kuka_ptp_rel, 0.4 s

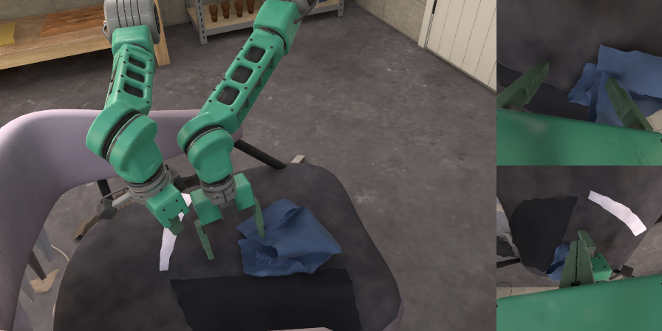R joints -5 25 14 54 147 122 19, 552 -148 589, -10 14 -98, -82 -58 0, 0. L joints -34 26 27 18 13 -83 79, 503 -51 485, 13 13 -98, -31 95 8, 104. Torso joints 108. Base. Camera 1064 -16 1171, -76 1 -65, 6 100 -7

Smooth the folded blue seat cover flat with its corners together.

R: GRIP(0.3)
L: PTP_REL {A1 0.00, A2 -0.95, A3 1.27, A4 0.41, A5 0.39, A6 -0.91, A7 0.19}
